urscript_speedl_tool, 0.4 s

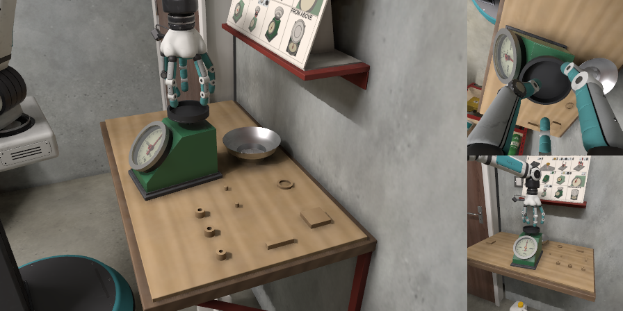R -118 364 951, -1 100 0, 99 1 -14, 82, tips 0 -23 151, 49 -16 156, 37 51 152, -36 49 153, -51 -16 155. Base. Camera 604, -1 50 87, 100 1 0

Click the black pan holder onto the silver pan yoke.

speedl(in_tool([0.000, -0.001, 0.017, 0.00, 0.00, 0.00]), a=5)
rq_move(157)
set_thumb([0.000, 0.027, -0.008])
set_index([-0.026, 0.009, -0.004])
set_middle([-0.010, -0.014, 0.003])
set_ring([0.011, -0.015, 0.003])
set_little([0.024, 0.008, -0.002])
set_base([0.000, 0.000, 0.000])
